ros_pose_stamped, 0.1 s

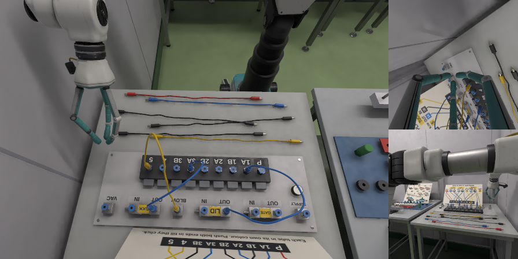R 539 -616 153, 60 -9 -80, -36 86 -37, 15, tips 0 -14 199, 12 7 199, -12 7 199. Base. Camera 762 -382 654, -43 0 -90, 3 100 -1
pose: {position: {x: 0.5387, y: -0.6162, z: 0.1528}, orientation: {x: -0.235, y: 0.918, z: -0.126, w: 0.294}}
gripper: {position: 0.0150}
thumb: {thumb_x: 0.0000, thumb_y: -0.0139, thumb_z: 0.1994}
index: {index_x: 0.0123, index_y: 0.0071, index_z: 0.1994}
middle: {middle_x: -0.0117, middle_y: 0.0069, middle_z: 0.1994}
base: {forward: 0.0000, left: 0.0000, turn_left: 0.000}

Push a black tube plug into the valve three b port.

pose: {position: {x: 0.5154, y: -0.6163, z: 0.1452}, orientation: {x: -0.311, y: 0.912, z: -0.138, w: 0.227}}
gripper: {position: 0.0153}
thumb: {thumb_x: 0.0000, thumb_y: -0.0140, thumb_z: 0.1993}
index: {index_x: 0.0121, index_y: 0.0076, index_z: 0.1995}
middle: {middle_x: -0.0120, middle_y: 0.0070, middle_z: 0.1996}
